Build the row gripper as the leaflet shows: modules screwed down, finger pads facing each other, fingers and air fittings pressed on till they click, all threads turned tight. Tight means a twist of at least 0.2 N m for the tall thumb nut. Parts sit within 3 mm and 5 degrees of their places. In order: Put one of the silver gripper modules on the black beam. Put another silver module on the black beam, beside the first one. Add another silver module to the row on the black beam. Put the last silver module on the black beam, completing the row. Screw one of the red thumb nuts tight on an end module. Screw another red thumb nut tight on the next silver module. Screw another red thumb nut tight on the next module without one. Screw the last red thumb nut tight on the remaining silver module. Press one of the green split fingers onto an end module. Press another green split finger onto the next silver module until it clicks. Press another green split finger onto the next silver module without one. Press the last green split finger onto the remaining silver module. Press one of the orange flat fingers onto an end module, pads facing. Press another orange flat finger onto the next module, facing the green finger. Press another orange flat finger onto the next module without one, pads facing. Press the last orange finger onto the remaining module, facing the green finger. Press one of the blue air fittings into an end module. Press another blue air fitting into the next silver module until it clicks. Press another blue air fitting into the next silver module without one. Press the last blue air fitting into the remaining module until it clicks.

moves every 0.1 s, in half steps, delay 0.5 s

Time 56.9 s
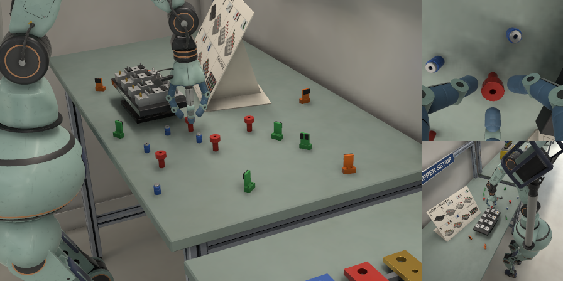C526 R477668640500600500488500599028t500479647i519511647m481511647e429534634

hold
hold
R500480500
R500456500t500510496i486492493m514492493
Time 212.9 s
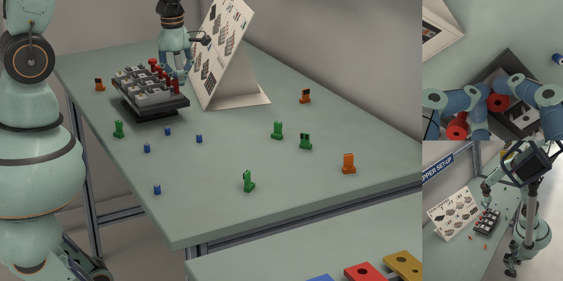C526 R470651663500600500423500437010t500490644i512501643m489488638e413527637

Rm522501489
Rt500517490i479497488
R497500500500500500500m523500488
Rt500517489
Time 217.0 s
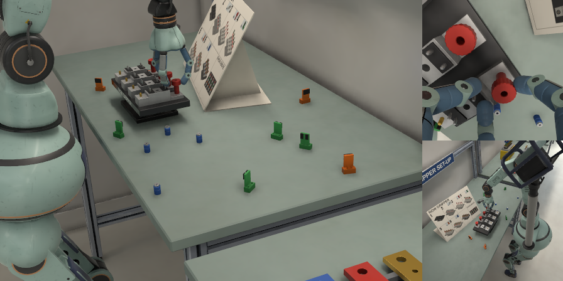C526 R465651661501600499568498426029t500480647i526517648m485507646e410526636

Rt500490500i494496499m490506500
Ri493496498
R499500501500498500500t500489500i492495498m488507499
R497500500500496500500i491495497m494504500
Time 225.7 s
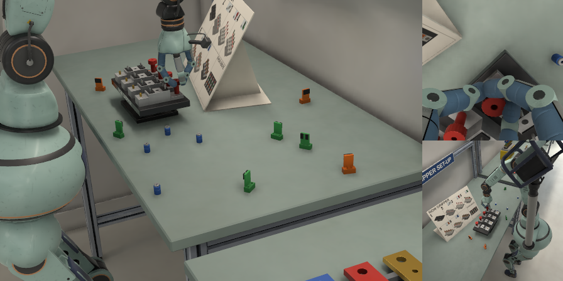C526 R470652662501600501422502438013t500487645i509492640m508518638e414527637

Rt500486502i514519506m475495508
Rt500484503i518521507m470497509
Rt500486503i518519506m468498508
Rt500495501i508510502m470497506
Rt500501500i500503501m479496503
Rt500502500m495497501
Rt500502500i497498500m505498500
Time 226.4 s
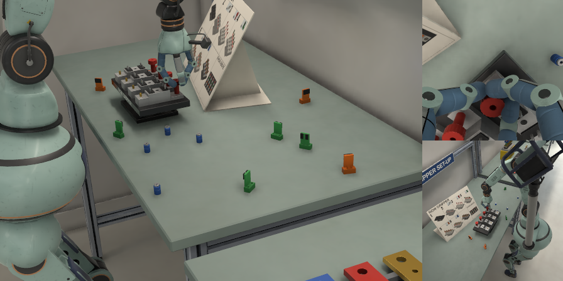C526 R469652661501600501422501438020t500480645i515503643m502518640e414527637

Rm509498499
hold
Ri499499500
Rt500501500i499498500
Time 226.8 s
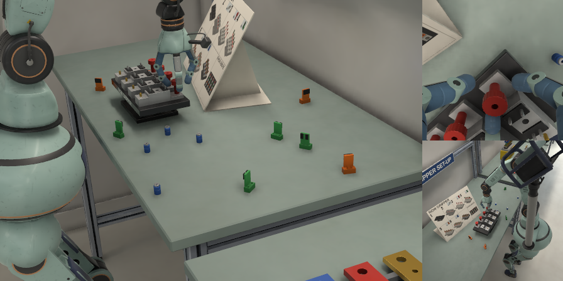C526 R469652662501600501421501438046t500472647i526516647m469515648e414527637

hold
Ri499499500
hold
hold
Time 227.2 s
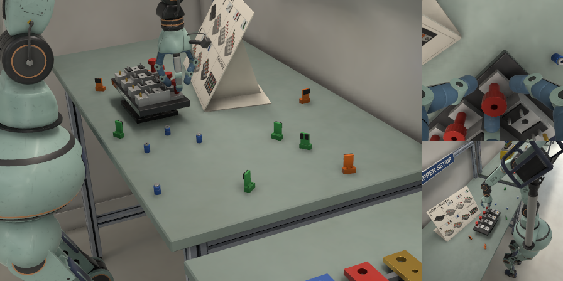C526 R469652662501600501421501438039t500473647i524514647m477513647e414527637

R494496502497474503500t500502499i497499499m503498499
R487492503496446501500t500507498i492495497m509495497
R490492504497424500500t500504499i495497498m505498498
R494496500500410500500t500507497i491495496m509495496
R497498500500404500500t500497502i503502502m496502502
R499498501499402501500t500496501i505502502
R497498503497402500500t500495502m494504503
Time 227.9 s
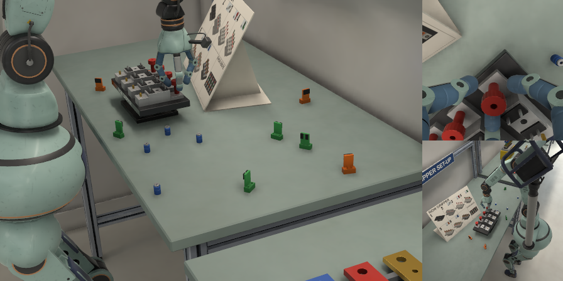C526 R469652662500600500430499428034t500475646i521512646m478512646e413527637

R497498500500404500500t500498501m497502501
R496498498500402500500i501500500
R496498498500404500500t500505500i495497500m504498500
R497498500500416500500t500506500
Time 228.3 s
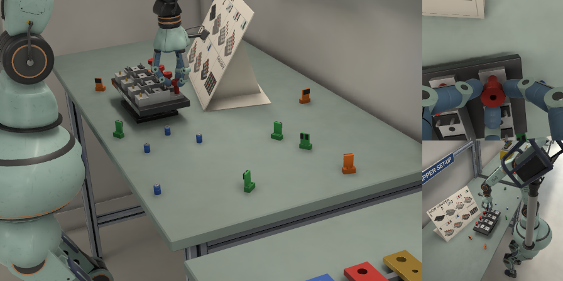C526 R467651662501600499490499400026t500478646i518512646m483509645e412527636

R500500500500436500500t500506500i499500500
R500502500499466501500t500506500i500500499m505498500
R499502501499494501500t500506500m502499500
R499502501500524500500t500506500m500501500
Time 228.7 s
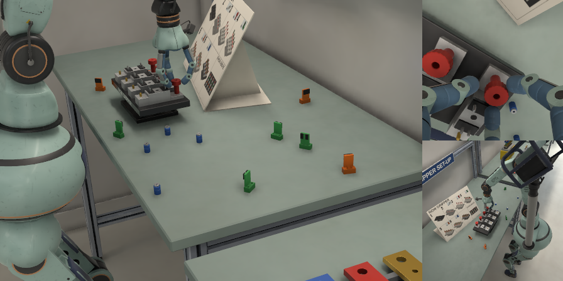C526 R467650662502600499560498420034t500475647i522512647m479512647e411526636

R500502500501546499500t500506500
R500500500500554500500
R500500500500556500500t500509495i487494495m512493494
R501500499500556500500t500516490i475488488m522487487
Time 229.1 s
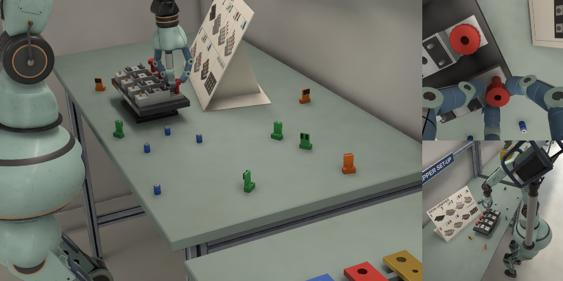C526 R466650662501600499585498448024t500483647i521512647m483509647e411526636

R503500497500556500500t500522485i467485480m528483480
R503500497500558500500i466488480m525486483
R503498497500558500500i465491480
R503498497500558500500i464495481m522486484
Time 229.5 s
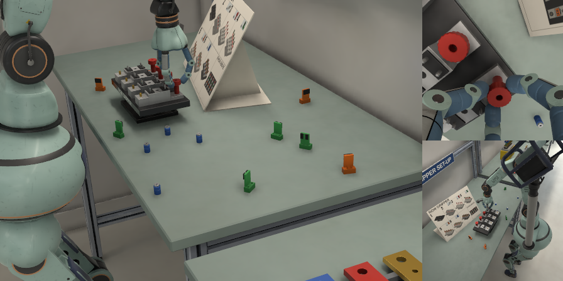C526 R466650663501600499564498423023t500487648i523511647m483510647e411526636

R504498496500556500500i463497481m520484484
R504498496500558500500t501520487i462499481m519481484
R505498493499558499500t501520488i460502481
R505498490499558499500t500519488i465495482m521488484
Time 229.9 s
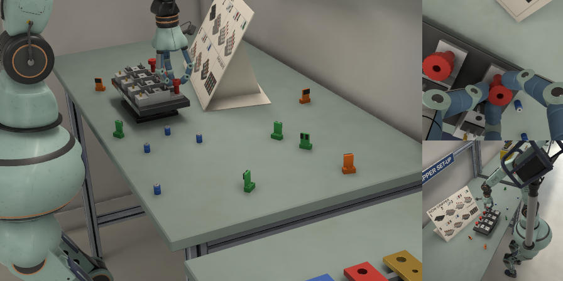C526 R466651663500600499526498404017t500489646i525504646m490508645e411526636

R504498486500558500500m519495487
R497498484500558503500
R495498483499558501500i471498485
R495498483499558501500
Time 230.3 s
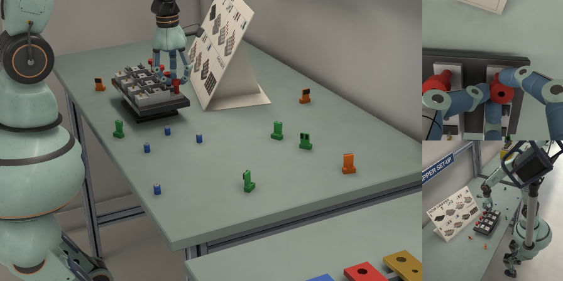C526 R466651664500600499485499401013t500491645i526500645m492501642e412527637

R495498483499554501500
R496498480499534501500
R496498480497514500500i482509494
hold
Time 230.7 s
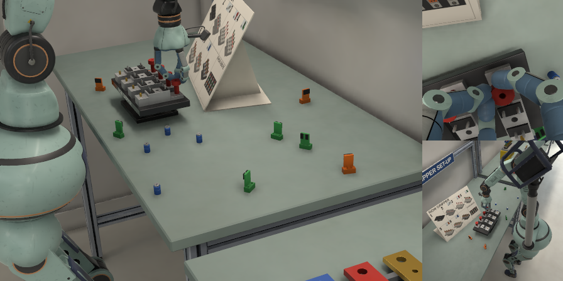C526 R467651665499600499446499416009t500491644i521493642m493496640e412527637

hold
R499498493500500500500
hold
Rt500519488i481507493m519493487
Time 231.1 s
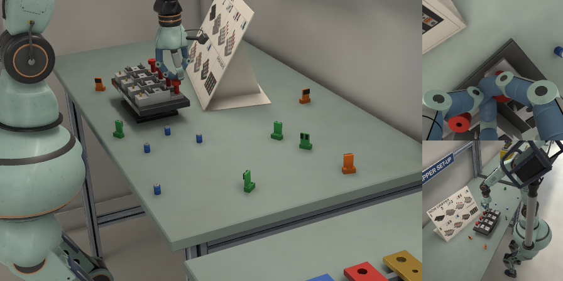C526 R467650665499600499423499436006t500491644i511487637m494498640e412527637

hold
R500500497500500500500
Rt500519488
hold
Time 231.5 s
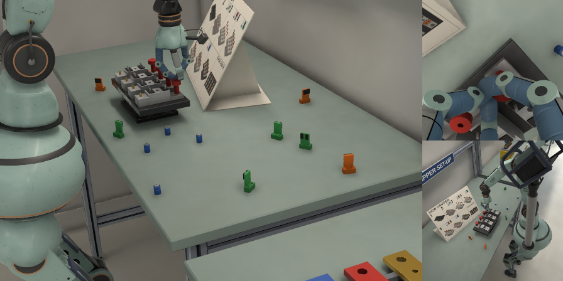C526 R467650666500600499423499436004t500493644i511488637m494500640e412527637

Rt500517488m518492487
R500500500500500500500
Rt500516488m518492487
Rt500515489i483506492m517492487
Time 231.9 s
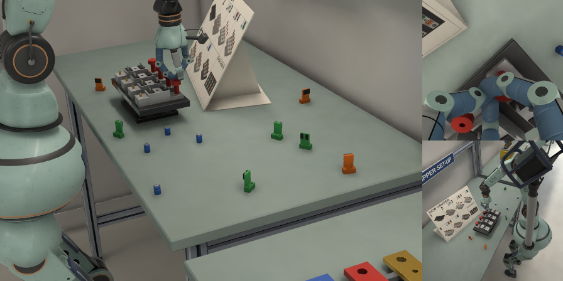C526 R467650666500600499423500436002t500494644i511489638m495501641e413527637

Rt500514489m517492487
R499500496t500513489m516493487
Rt500499497i494508500m504500498
Rt500488503i507510506m491508505
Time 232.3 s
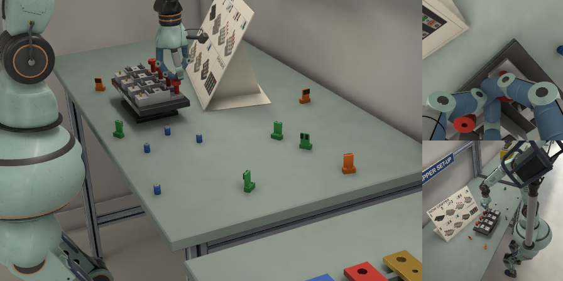C526 R468650666500600500423500437000t500496643i511491638m495503640e413527638

Rt500475504i519516508m479515507
Rt500475504i516522508m481513506
Rt500484502i515523508
Ri515524509m495502501
Rt500501500i515525510m499499501
Ri516528510
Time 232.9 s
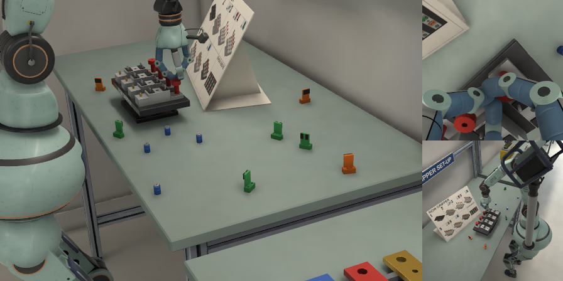C526 R468650666500600500423500437014t500486645i513492638m488510643e413527637

Rt500502500i518530510m501498500
Ri519533510
Rt500501500i520535510m501498500
Rt500501500i522537510
Ri523539509m501499500
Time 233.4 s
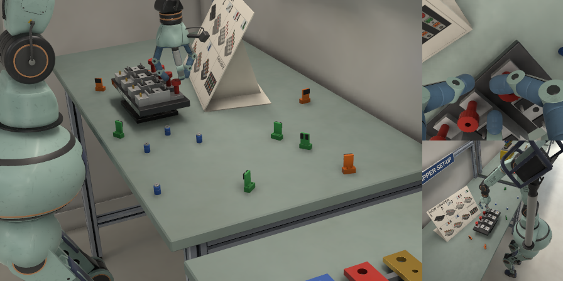C526 R468650667501600500423501436035t500471646i517496639m475516647e412527637

R488506484t500499500i527542508m499500500
R485498471498502504500t500499500i528544507m499500500
R482490465497504505500i528546506
R487486479i516533500
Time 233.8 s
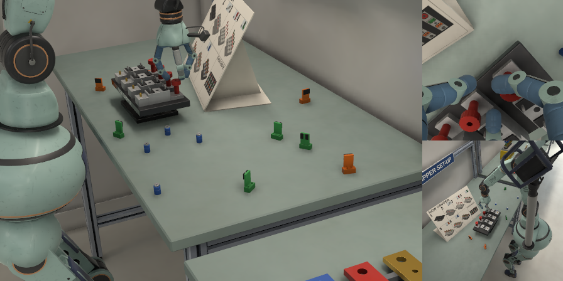C526 R469649667501600500423501436033t500472646i517498641m476515647e412527637

R497478497i489488498
R503482503i481477498
R503488500i481477498
Ri491486498
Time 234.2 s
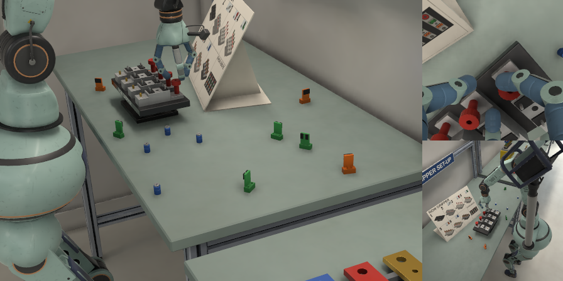C526 R467648664500600499423499436051t500472646i535526650m476514647e410526636

hold
Ri499496499
hold
R500500500500490500500t500502500i497498499m503498499
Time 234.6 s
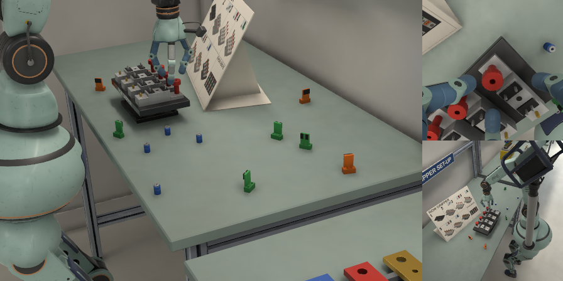C526 R467644663499600499422498437048t500472646i530525648m475514647e408525635

R501502499500472500500t500506498i492495497m509495497
R501504499501454499500t500502499i497498499m504498499
R503504497503436500500t500499501i501500501m499501501
R504504496503424500500i504502502
